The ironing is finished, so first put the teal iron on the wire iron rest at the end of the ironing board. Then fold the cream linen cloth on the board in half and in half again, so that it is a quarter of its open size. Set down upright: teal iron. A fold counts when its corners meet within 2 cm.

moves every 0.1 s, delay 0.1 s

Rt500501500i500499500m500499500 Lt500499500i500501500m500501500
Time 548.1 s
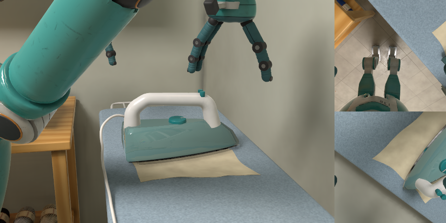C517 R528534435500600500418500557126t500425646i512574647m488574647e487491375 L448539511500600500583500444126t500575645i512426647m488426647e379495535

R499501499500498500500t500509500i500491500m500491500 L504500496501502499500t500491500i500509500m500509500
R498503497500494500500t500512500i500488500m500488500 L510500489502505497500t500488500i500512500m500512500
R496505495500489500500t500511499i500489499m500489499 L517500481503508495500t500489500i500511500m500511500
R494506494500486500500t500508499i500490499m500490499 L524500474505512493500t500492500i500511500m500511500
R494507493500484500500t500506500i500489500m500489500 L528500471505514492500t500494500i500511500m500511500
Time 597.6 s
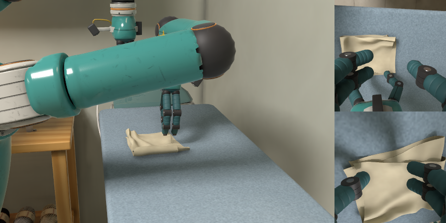C517 R499578485498598482519483403044t500466647i512528646m488528647e516523421 L473548488500600500481500598040t500529646i512472646m488472646e401494509

R511463509505500499500
R516457514507500499500e496485500
R518455516508500499500t500502500e495483501
R517457515508499499500e496488503
R513465511507499499500e497492504
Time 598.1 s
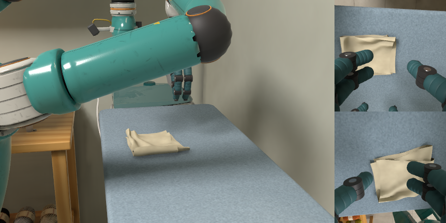C517 R507556492499600494518494402040t500470646i512528646m488528647e514516421 L473548487500600500481500598040t500529646i512472646m488472646e401494509

R509477508505500499500e498495503
R505489504e498495502
Re499497501
R500500500500500500500
hold
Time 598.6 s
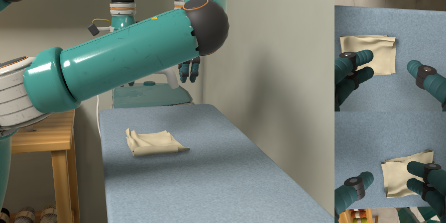C517 R510548494500600500519500402039t500471646i512528646m488528647e513513423 L473548487500600500481500598040t500529646i512472646m488472646e401494509

L501502500499500500500
L504510498498500499500
L508521495496499498500
L511532493494499498500
L514540491493500497500
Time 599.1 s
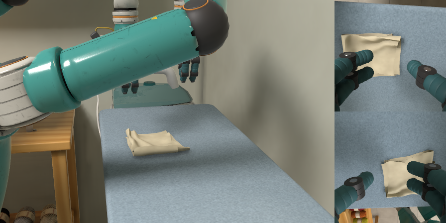C517 R510548494500600500519500402039t500471646i512528646m488528647e513513423 L475554486502600496481505598040t500529646i512472646m488472646e402496510

L515542490493500496500
L514539491493500496500
L510532494495500497500
L506524496497500498500
L503519498e501506501
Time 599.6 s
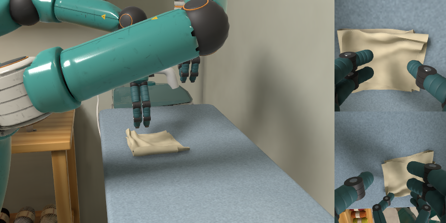C517 R510548495500600500519500402039t500471646i512528646m488528647e513513423 L482574481508599485481517597040t500529646i512472646m488472646e407509514

L501517499
L500515499
L500514500
L500509499
L501503497
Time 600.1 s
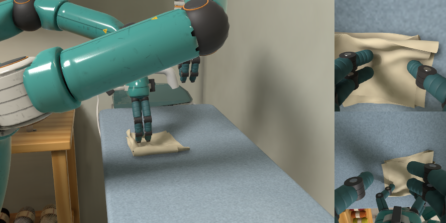C517 R510548494500600500519500402039t500471646i512528646m488528647e513513423 L483582481508598484481517597040t500529645i512472646m488472646e409512514

L501502495
L502502495499500500500
hold
L500502498
Lt500499500
hold
